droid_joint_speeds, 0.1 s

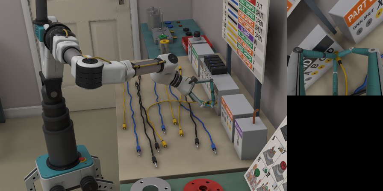R joints 86 94 -87 108 -143 44 46, 616 -603 46, 75 -36 -55, -62 -8 -78, 8, tips 0 -2 166, 11 9 167, -13 8 168. Torso joints 251. Base. Camera -250 -1906 877, 33 83 -45, 91 -40 -6

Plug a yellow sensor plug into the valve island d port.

[0.00, -0.03, 0.01, -0.05, 0.02, -0.01, -0.03, 0.93, 0.000, 0.000, 0.000, 0.000, 0.000, 0.000, 0.000, 0.000, 0.000, 0.000, 0.000, 0.000, 0.00]
